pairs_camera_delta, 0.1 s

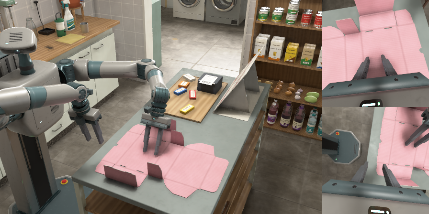R -286 139 1454, 17 76 63, 90 15 -42, 55. L -46 199 1533, -17 98 13, -91 -21 37, 46. Base. Camera 992, -1 -85 -52

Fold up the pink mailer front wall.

R: position x=-4 y=-35 z=+55 rotation rx=-10.2 ry=+4.6 rz=-5.2 | L: position x=-26 y=+1 z=+14 rotation rx=+0.1 ry=+0.0 rz=+0.3 grip=+1
